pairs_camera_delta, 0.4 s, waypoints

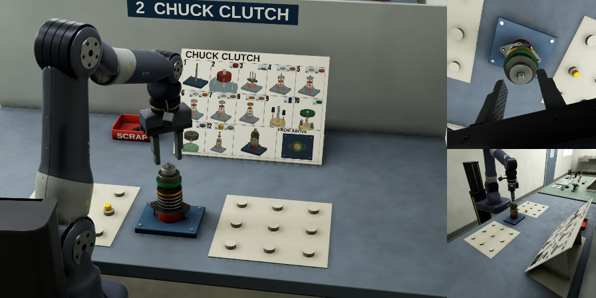R -130 17 1732, 0 88 48, -90 21 -38, 43. Base. Camera 1012, 0 -88 -47

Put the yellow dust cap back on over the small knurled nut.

position x=-38 y=-9 z=+6 rotation rx=-0.1 ry=-32.6 rz=-17.5 grip=-9 | base forward=+0 left=+0 turn_left=+0.0
